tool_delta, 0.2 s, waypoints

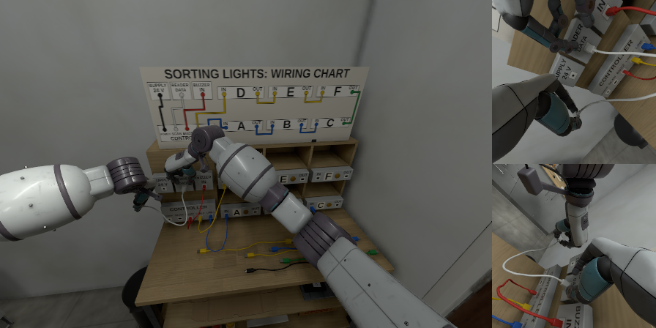R -256 413 608, -8 93 35, -100 -8 -2, 15, tips 21 33 153, 23 83 155, 9 54 93. L -412 473 539, -47 89 1, -1 0 -100, 2, tips 23 -42 153, 26 -73 155, 9 -56 78. Base. Head 0 29. Camera 695, 0 48 88, 100 0 0

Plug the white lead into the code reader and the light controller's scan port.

R508488490501500504499t500500500i500500500m500500500 L501502505506500512498t504481494i502521492m500500500 B500500500
